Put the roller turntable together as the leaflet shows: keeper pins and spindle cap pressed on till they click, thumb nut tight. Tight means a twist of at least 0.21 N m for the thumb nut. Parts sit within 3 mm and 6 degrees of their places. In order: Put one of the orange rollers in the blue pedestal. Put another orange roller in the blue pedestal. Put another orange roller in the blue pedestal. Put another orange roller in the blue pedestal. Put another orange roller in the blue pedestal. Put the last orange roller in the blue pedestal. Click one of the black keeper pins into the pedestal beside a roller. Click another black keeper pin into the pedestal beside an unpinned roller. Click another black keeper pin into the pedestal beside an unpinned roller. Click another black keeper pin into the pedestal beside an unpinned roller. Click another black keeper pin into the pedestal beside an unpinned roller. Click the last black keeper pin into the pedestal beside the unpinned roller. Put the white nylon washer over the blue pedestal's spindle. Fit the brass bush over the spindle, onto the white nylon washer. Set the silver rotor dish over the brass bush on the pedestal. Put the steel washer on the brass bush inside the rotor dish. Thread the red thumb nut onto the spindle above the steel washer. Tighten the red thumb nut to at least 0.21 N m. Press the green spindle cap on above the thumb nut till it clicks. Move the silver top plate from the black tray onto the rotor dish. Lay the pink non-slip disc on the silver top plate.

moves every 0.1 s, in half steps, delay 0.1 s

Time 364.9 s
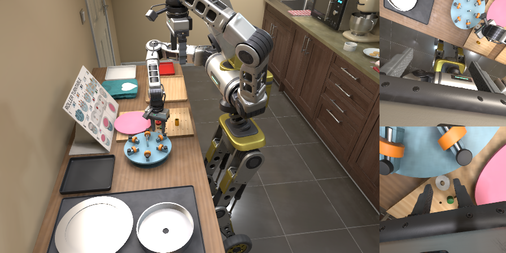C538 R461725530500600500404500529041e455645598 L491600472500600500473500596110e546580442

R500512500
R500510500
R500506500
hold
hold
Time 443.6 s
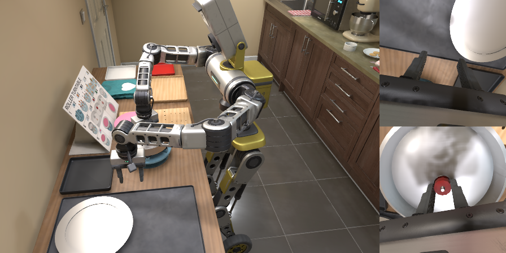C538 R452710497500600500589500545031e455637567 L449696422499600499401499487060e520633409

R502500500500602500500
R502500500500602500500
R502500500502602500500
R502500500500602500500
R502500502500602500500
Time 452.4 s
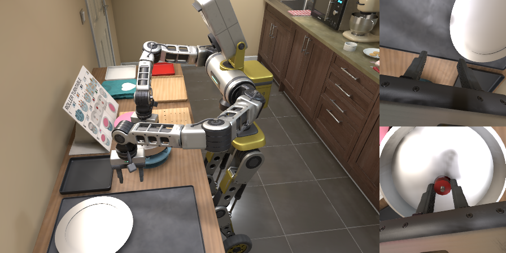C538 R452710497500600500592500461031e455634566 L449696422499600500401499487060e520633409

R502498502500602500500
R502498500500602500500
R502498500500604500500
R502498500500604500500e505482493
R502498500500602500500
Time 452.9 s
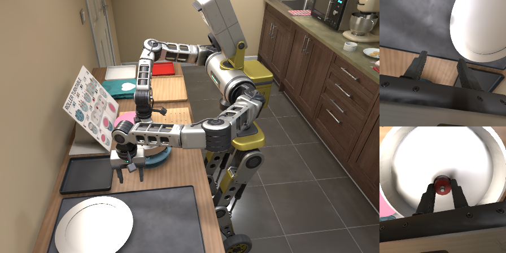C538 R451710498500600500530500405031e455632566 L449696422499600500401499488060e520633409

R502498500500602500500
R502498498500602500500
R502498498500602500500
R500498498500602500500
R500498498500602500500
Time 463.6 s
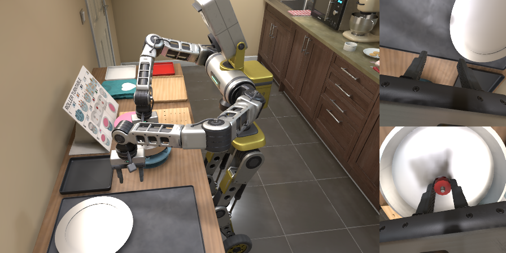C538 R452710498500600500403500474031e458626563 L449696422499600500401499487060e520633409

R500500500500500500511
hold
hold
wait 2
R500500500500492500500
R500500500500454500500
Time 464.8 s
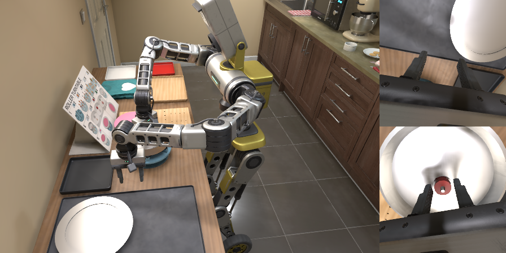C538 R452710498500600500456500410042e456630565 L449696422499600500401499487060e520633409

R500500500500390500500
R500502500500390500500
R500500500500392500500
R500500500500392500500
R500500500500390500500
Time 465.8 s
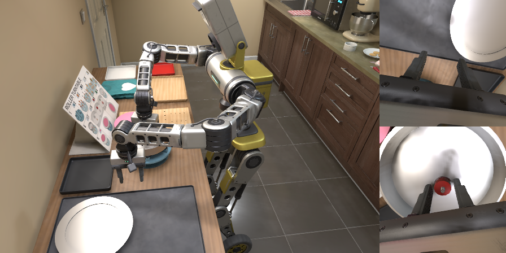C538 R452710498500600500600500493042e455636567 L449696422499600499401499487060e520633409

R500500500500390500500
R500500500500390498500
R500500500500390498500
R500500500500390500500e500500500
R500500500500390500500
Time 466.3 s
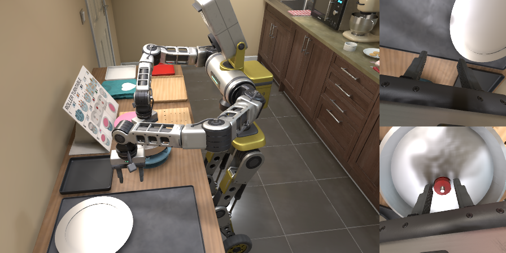C538 R452711498501600500549500587042e454639568 L449696422499600500401499487060e520633409

R500500500500392500500
R500502500500392500500
R500500500500390500500
R500500500500390500500
R500500500500390500500
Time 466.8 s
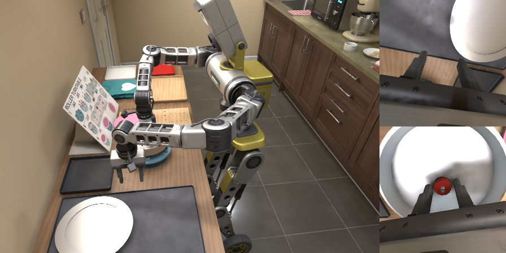C538 R452710498500600500451500587042e454641568 L449696422499600500401499487060e520633409

R500500500500390500500
R500500500500398500500e500498500
R500500500500436500500
hold
hold
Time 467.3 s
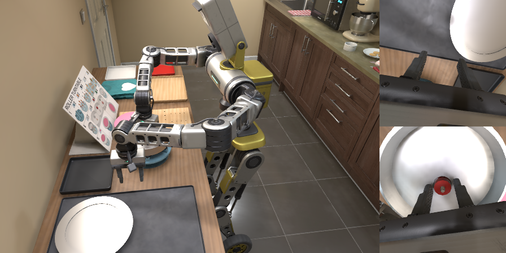C538 R452711498500600500403500525042e454641568 L449696422499600500401499487060e520633409

R500500500500500500496
hold
hold
hold
R500500500500500500495
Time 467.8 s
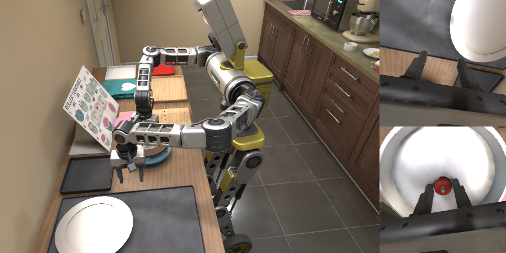C538 R452711498500600500403500525038e454641568 L449696422499600500401499487060e520633409

hold
R500500500500500500495
hold
R500500500500500500495
hold
R500500500500500500495
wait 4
R500502500
hold
hold
R500502500500540500500
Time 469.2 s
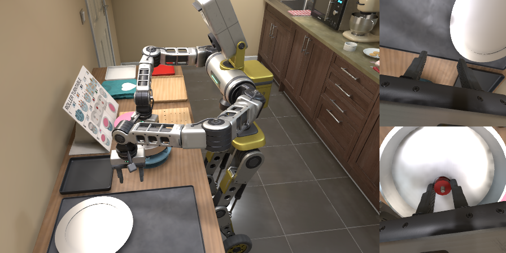C538 R452711498500600500403500525031e454641568 L449696422499600499401499487060e520633409

R500502500500578500500
R502502500500592500500
R502502500500592500500
R502502500500592500500
R500502500500592500500
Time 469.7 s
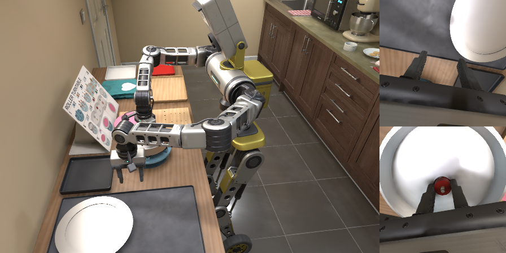C538 R452711498500600500451500587031e454641568 L449696422499600500401499487060e520633409

R500502500500594500500
R500502500500588500500e501490496
R500502500500554500500
hold
R500502500500502500500
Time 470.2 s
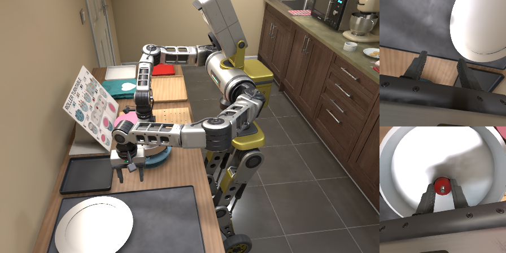C538 R452711498500600500508500600031e454639568 L449696422499600500401499487060e520632409

hold
R500502500500506500500
R500502500500538500500
R502502500500574500500
R502502500500590500500
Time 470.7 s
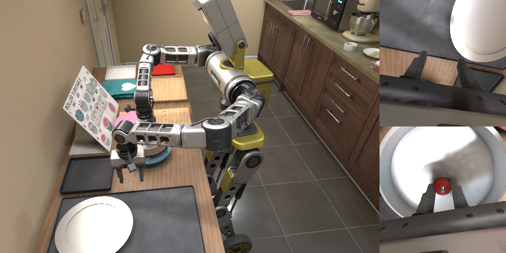C538 R452711498500600500528500596031e454639568 L449696422499600499401499487060e520633409

R502502500500592500500
R502502500500592500500
R502502500500594500500e502488498
R500502502500594500500
R500502502500590498500
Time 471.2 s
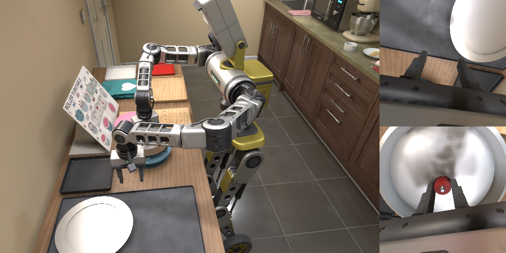C538 R452711497500600500591500542032e454638567 L449696422499600500401499487060e520633409

R500500502500558500504
hold
hold
R502500500500500500504
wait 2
R500500500500540500500
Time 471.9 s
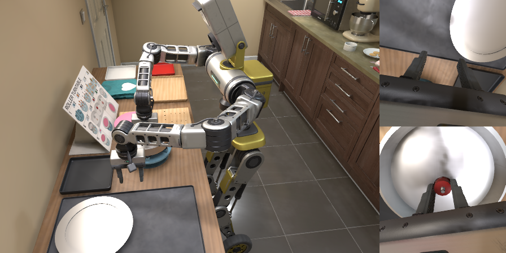C538 R452711498500600500600500510031e454637567 L449696422499600500401499487060e520633409

R500500500500578500500
R500500500500594500500
R500500500500596500504
R500500500500596500500e503486496
R500500500500594500500
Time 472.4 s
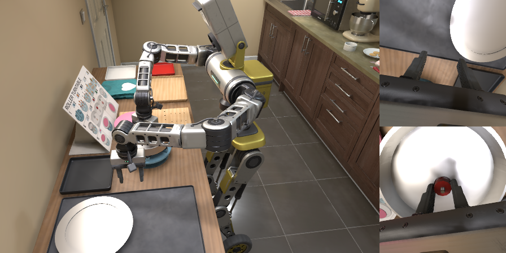C538 R452711498500600500576500435032e455635567 L449696422499600500401499487060e520633409

R500498500500594500500
R500498500500588500500
R500498500500556500500
R500498500500522500500
hold
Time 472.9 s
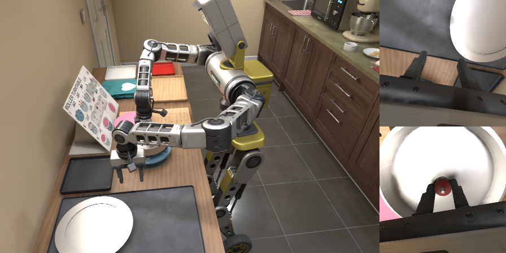C538 R452711498500600500528500404032e455633566 L449696422499600500401499487060e520633409

hold
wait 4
R498498500500516500492
R498498500500530500500
R500498500500536500500
R502498500500536500500
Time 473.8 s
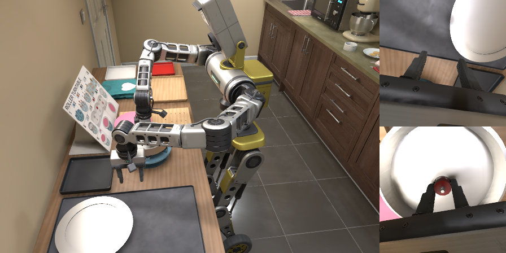C538 R452711498500600500517500401031e455633566 L449696422499600500401499487060e520633409

R502498500500536500500
R500498500500532500500
R500498500500520500500
hold
hold
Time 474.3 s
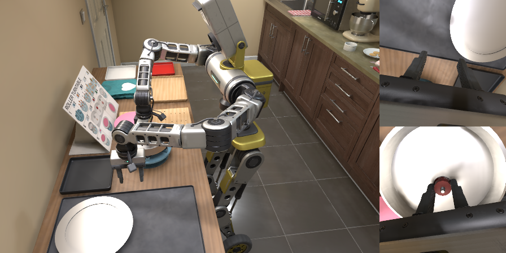C538 R452711498500600500490500400031e455632566 L449696422499600500401499487060e520633409

R500498500500504500514
R500498500500504500512
hold
hold
hold
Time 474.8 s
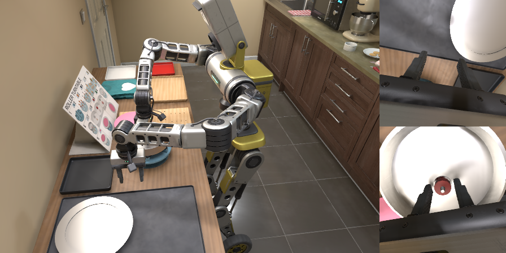C538 R452710498500600500488500401042e456632566 L449696422499600500401499487060e520633409

hold
R500498500
R500482500
R500462500
R500452500
R500454500e508470503
R502472500
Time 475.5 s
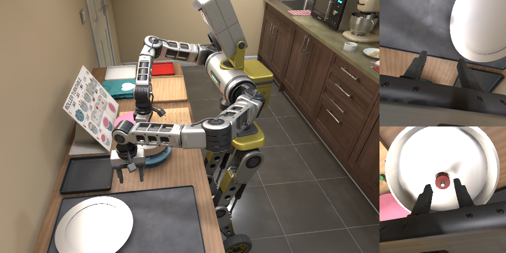C538 R452704498500600500488500401042e456628567 L449696422499600500401499487060e520633409

hold
hold
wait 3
R500502500
hold
hold
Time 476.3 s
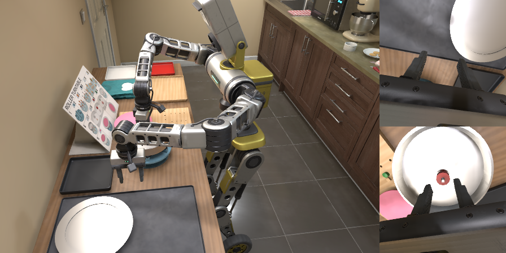C538 R452700498500600500488500401042e457626567 L449696422499600499401499487060e520633409

hold
R501492506500484500500
R502484513500470500500
R503484517500464500500
R506492521500464500500
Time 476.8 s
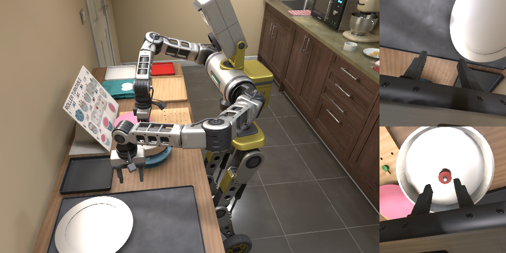C538 R452698500500600500506500400042e457625570 L449696422499600500401499487060e520633409

R506496523500464500500
R506498525500464500503
R508500526500464500500
R507500528500464500494
R508500526500464500500
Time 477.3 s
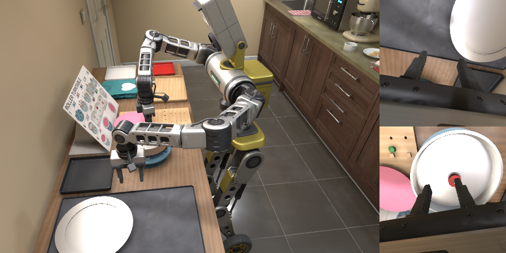C538 R454697507500600500540500408041e456625577 L449696422499600500401499487060e520633409

R506500525500464500497
R506500525502464500500
R508500526502466500500
R508502524500466500500
R506502525500464500496
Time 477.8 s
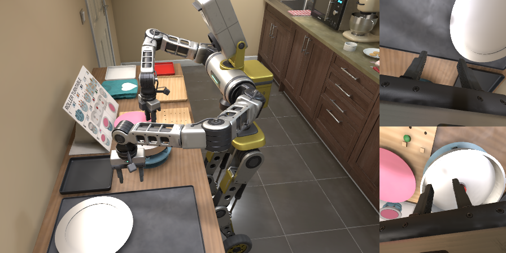C538 R456697513500600500565500424038e456626582 L449696422499600500401499487060e520633409

R506500525500464500500
R508498526500464500500
R508500526500464498500
R506500525500464498497
R506500525500466500500e504498523
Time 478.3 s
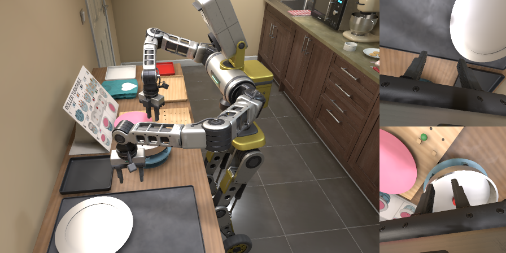C538 R458697521500600500589500454031e456627591 L449696422499600500401499487060e520633409

R506502523500466500500
R506502523500464500500
R504502525500464500497
R506500525500464500507
R506502525500464500500
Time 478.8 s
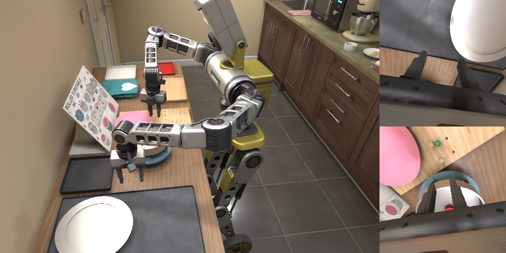C538 R459698527500600499598500483028e457628597 L449696422499600500401499487060e520633409

R506504525502464500500
R506508525502464500497
R506510523500466500507
R506512521500466500500
R505514521500464500500
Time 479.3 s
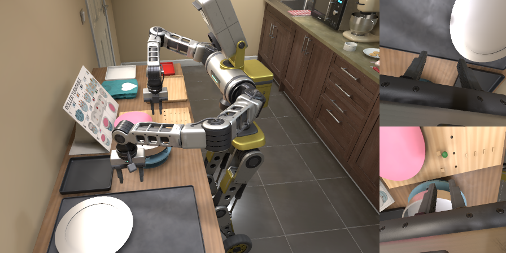C538 R460700533500600500599500516025e459630604 L449696422499600500401499487060e520633409

R505516521500464498497
R505516519500464500507e507504517
R505518517500464500500
R506518515500464500500
R504520513500466500500
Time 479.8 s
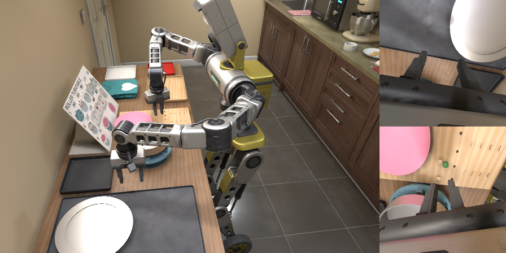C538 R462704539500600500587500549022e460632609 L449696422499600500401499487060e520633409

R504524511500466500500
R503526509500464500500
R501526508500464500500
R501524506500464500500
R501524504500464500500
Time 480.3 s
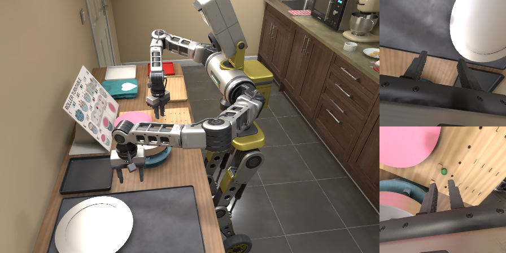C538 R463711541500600500563500577022e460637611 L449696422499600500401499487060e520633409

R501524504500466500500
R501526504500466500500e499504496
R499526504500464500500
R498524502500464500500
R500526502500468500500
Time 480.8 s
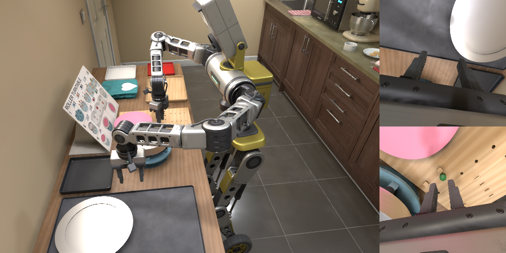C538 R463718542500600500534500594022e460639610 L449696422499600500401499487060e520633409

R500534500500480500500
R502538498
R500526498
hold
hold
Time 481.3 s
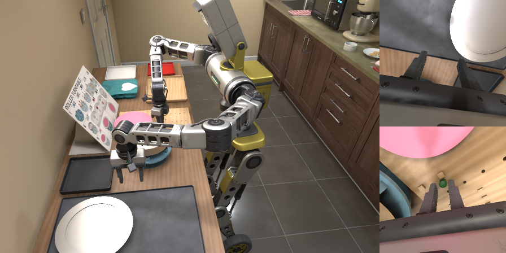C538 R463725542500600500525500597022e459643609 L449696422499600499401499487060e520633409

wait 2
R502504500
R502510500500500500503
R502512500
R500510500500500500495
R500510500
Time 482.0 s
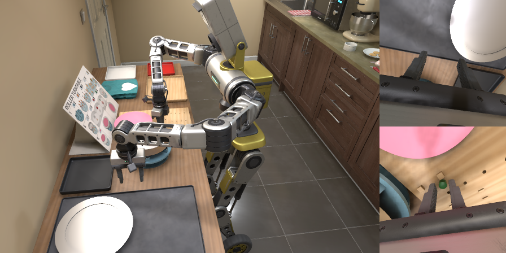C538 R463727542500600500526500597025e459644609 L449696422499600500401499487060e520633409

R500510500
hold
hold
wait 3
R500500500500500500480
hold
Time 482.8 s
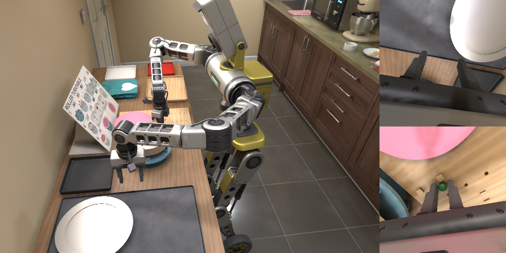C538 R463728542500600500526500597020e459645608 L449696422499600500401499487060e520633409

hold
hold
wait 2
R500458502
R498416502
R498402498
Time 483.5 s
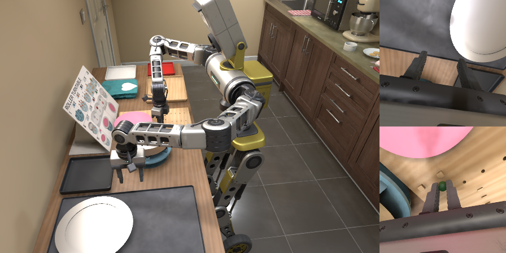C538 R463720542500600499526500597015e460641611 L449696422499600500401499487060e520633409

R498410487e506450499
R491422468
R486436449
R483454432
R481472420
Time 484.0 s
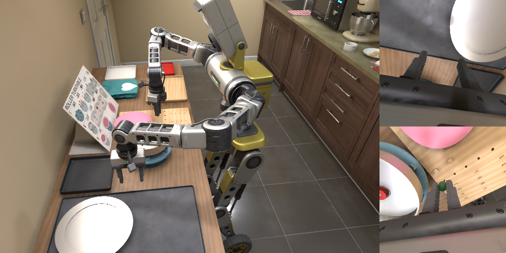C538 R461701534500600500526500597015e459632606 L449696422499600499401499487060e520633409

R478488415
R476498415
R478500415
R478502415e494500416
R478508415
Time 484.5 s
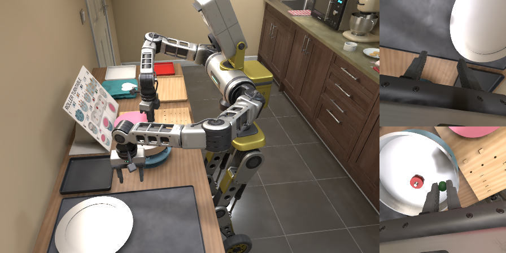C538 R455698511501600500526499597015e455631584 L449696422499600499401499487060e520633409

R481514424
R488516453
R495514483
R498508500
hold
